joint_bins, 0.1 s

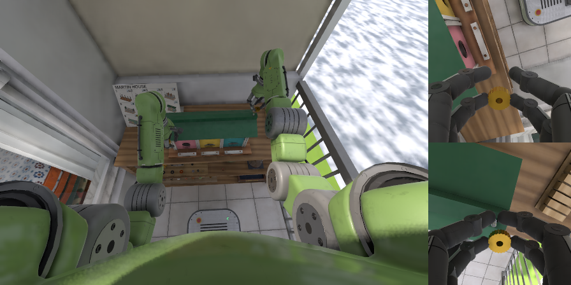R joints 7 40 47 13 137 124 -158, 662 -265 306, 0 0 -100, 31 -95 0, 1, tips 18 -11 142, 18 6 141, -18 19 146, -18 -20 146. L joints -1 -23 80 60 108 161 90, 466 193 286, 0 0 -100, -95 33 0, 19, tips 19 18 147, 18 -17 146, -18 -19 147, -18 19 147. Torso joints 840. Base. Camera 101 -2 890, 50 -3 -86, -5 -100 0

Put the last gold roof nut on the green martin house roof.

128 128 128 128 128 128 128 0 128 128 128 128 127 128 128 127 128 128 129 128 128 128 128 128 128 128 128 39 128 128 128 128 128 128 128 128 128 128 128 128 128 127 130 128
